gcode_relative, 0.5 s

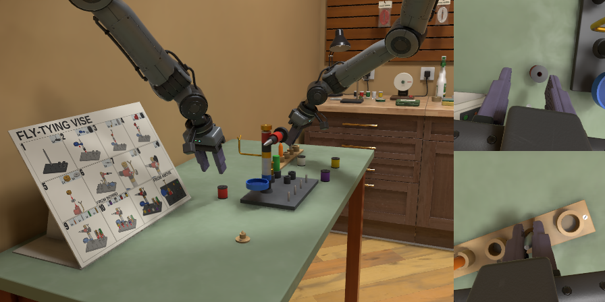R 589 -141 58, 40 28 -87, 58 -82 0, 11. L 275 252 91, 28 -33 -90, -76 -65 0, 44. Base. Camera -839 594 424, 92 -31 -24, -33 -94 -3

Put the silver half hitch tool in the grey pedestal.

T1 G91 G1 X0.0 Y0.0 Z0.0 A0.0 B0.0 C0.0 S5.7
T2 G91 G1 X-6.2 Y-15.7 Z-49.2 A-1.5 B-1.2 C1.9 S43.5
